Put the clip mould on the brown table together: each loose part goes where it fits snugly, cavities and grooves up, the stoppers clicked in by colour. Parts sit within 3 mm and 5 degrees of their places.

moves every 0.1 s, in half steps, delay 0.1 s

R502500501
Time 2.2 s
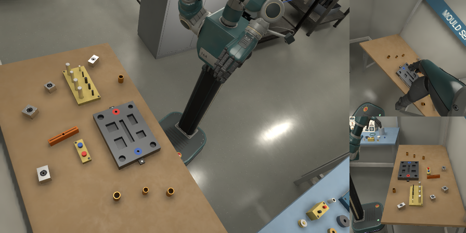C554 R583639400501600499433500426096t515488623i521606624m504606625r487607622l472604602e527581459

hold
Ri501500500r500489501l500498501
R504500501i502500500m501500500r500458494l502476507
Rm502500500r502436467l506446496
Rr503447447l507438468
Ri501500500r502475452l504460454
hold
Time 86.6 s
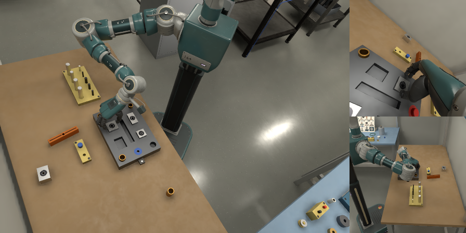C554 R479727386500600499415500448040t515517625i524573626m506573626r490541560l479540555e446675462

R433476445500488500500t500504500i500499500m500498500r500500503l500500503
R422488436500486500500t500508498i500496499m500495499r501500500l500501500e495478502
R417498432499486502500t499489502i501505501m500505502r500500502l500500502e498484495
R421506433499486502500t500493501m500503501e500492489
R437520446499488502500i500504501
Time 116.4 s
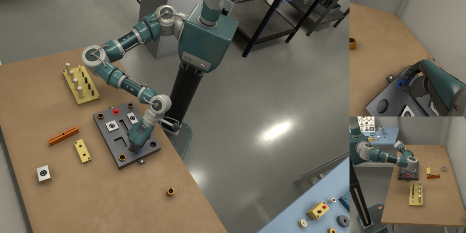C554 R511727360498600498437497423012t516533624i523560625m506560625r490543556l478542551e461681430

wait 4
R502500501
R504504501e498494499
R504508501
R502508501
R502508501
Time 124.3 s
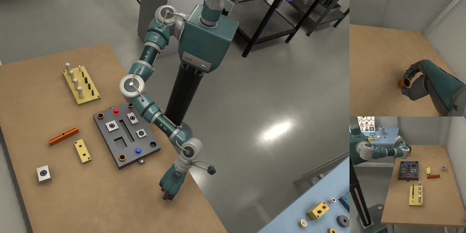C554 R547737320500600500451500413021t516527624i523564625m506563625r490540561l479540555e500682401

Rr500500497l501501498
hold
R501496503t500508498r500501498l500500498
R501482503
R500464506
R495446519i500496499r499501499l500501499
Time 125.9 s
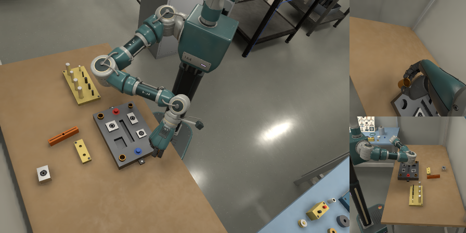C554 R532719357500600499451499413020t515528624i524563625m506563625r490543556l478542551e471679418

R482520559
R492524533
R499524513
R502514501
hold
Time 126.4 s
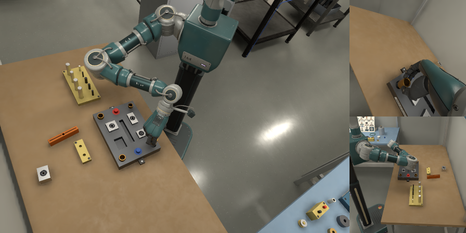C554 R527725370500600499451499413020t515528624i524563625m506563625r490543556l478542551e464682427

hold
hold
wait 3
R504500501498500499500
R502500501497500497500
R501502503497500497500
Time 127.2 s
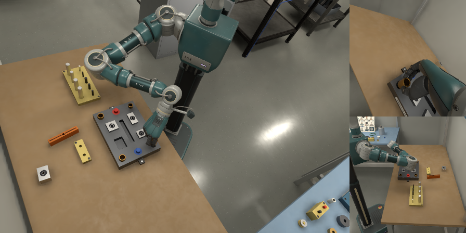C554 R527725370500600499451499413020t515528624i524563625m506563625r490543556l478542551e464682427

R502502501497500497500
R502504501i499494498m501494498
R502506501
R502510501
R504510501
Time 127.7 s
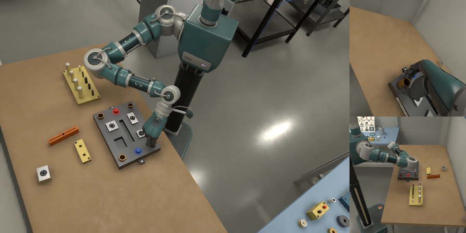C554 R527727370502600497451499413020t515528624i524563625m507563625r490543556l478542551e463684429

R504510501
R504508501
R502510501
R502510501
R502510501
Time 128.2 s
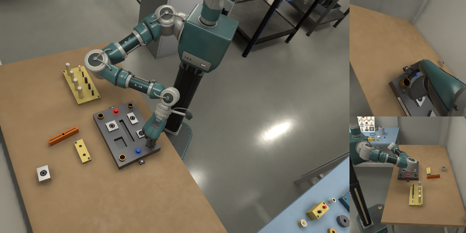C554 R527730370502600497451499413020t515528624i524563625m507563625r490543556l478542551e463685429

R504508501
R504508501
R502508501
R502508501
R502506501
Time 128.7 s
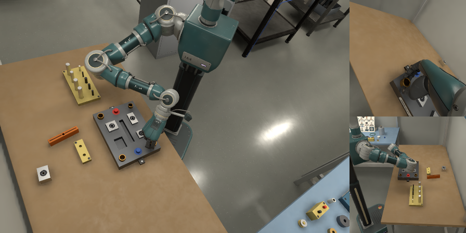C554 R527732370502600497451499413020t515528624i524563625m507563625r490543556l478542551e464686430

R504504501
hold
Rt502512497m499494498
hold
hold
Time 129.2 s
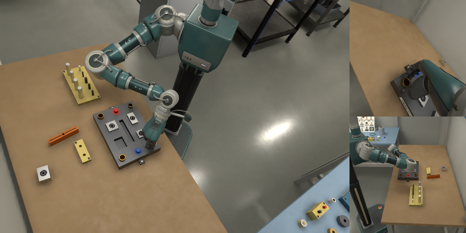C554 R527733370502600497451499413020t516528624i524563625m506563625r490543556l478542551e464687430

R502496501t500506499i499497499m500497499
R502494501t499500500i500499500m501500500
R502490501t499499500i500501500m501501500
R502488501t500499500i500502500m500502500
R499478502500498500500t500498500i500503500m500503500e492482499
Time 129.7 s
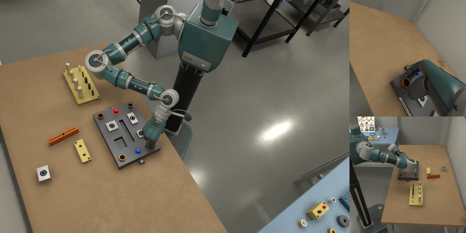C554 R527731370502600497451499413024t515526625i524565625m507565625r490543556l478542551e464686430

R493468502500496500500t500501500i500499500m500499500
R471466504500488500500t500499500i500502500m500503500r500500503l500498503
R445472505500478500500i500502500r500499504l500499503
R417480505500470500500r500498507l501498506
R402486505500464500500l500500504
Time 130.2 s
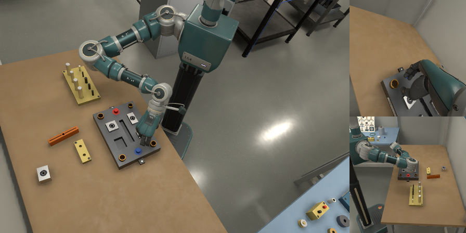C554 R518725370503600498462499408027t515525625i524567625m507568625r490542559l478541553e457680436

R395490505499460502500t500501500r500500504l500500503e444448613
R393494504499460502500r500500502l500500502e457448608
R393498504502460501500r500500502
R393498504500462500500
R393498504499462502500r500500502l500500501
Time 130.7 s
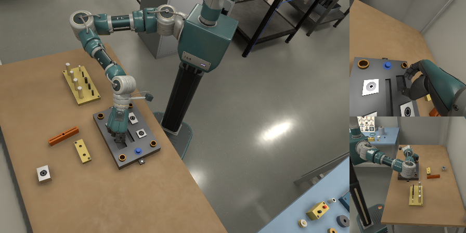C554 R487723371502600500500500400027t516526625i524568625m506568625r490541565l478540558e443666467

R393498504499460502500
R393498504497460501500l500499501
R393500504497460501500l501499501
R393502506499460502500
R395504505499460502500
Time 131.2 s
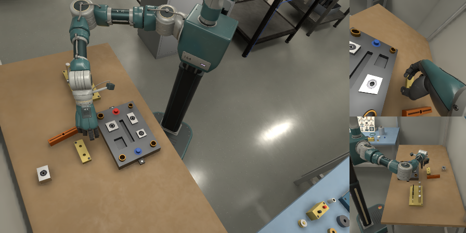C554 R461723372501600500531499405027t516526625i524568625m506568625r490541566l479539559e442663475

R398508504499460502500
R404512504499462502500
R419520505499468502500e504514455
R440526505499474502500
R467526502499484504500
